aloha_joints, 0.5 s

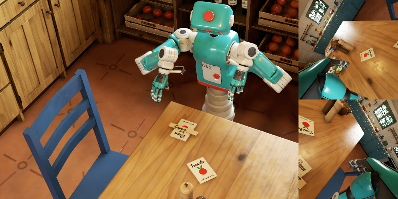R joints 96 23 -48 100 53 -115 54, 410 -65 190, 0 0 -100, 100 0 0, 63, tips 10 -8 81, 14 69 82, 3 70 83, -8 70 80, -19 69 68. L joints 111 56 -45 104 81 -116 41, 347 210 259, 0 0 -100, -100 0 0, 63, tips 10 7 81, 16 -68 82, 4 -69 83, -7 -26 45, -14 -25 40. Torso joints 205. Camera 1640 699 1528, -60 -41 -68, -50 86 -8
[1.942, 0.972, -0.789, 1.822, 1.415, -2.016, 0.717, 1.00, 0.010, 0.007, 0.081, 0.016, -0.068, 0.082, 0.004, -0.069, 0.083, -0.007, -0.026, 0.045, -0.014, -0.025, 0.040, 1.671, 0.396, -0.831, 1.743, 0.930, -2.005, 0.946, 1.00, 0.010, -0.008, 0.081, 0.014, 0.069, 0.082, 0.003, 0.070, 0.083, -0.008, 0.070, 0.080, -0.019, 0.069, 0.068, 0.205]

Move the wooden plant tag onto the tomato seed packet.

[1.848, 0.961, -1.052, 2.066, 1.334, -1.764, 1.003, 0.25, 0.011, -0.017, 0.080, 0.015, -0.049, 0.083, 0.004, -0.050, 0.082, -0.007, -0.027, 0.043, -0.014, -0.026, 0.039, 1.697, 0.506, -0.871, 1.771, 1.010, -1.946, 0.940, 1.00, 0.010, -0.008, 0.081, 0.014, 0.069, 0.082, 0.003, 0.070, 0.083, -0.008, 0.070, 0.080, -0.019, 0.069, 0.068, 0.206]
